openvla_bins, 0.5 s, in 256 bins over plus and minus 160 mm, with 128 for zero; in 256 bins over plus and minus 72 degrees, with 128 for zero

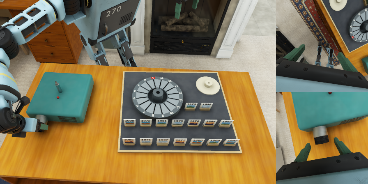R -416 140 836, 3 24 97, 100 5 -4, 78. L 221 -373 954, 0 60 80, -75 53 -40, 110. Base. Camera 818, 0 -60 -80

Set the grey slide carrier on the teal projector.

138 92 80 116 126 128 190 128 128 128 128 128 128 255 128 128 128
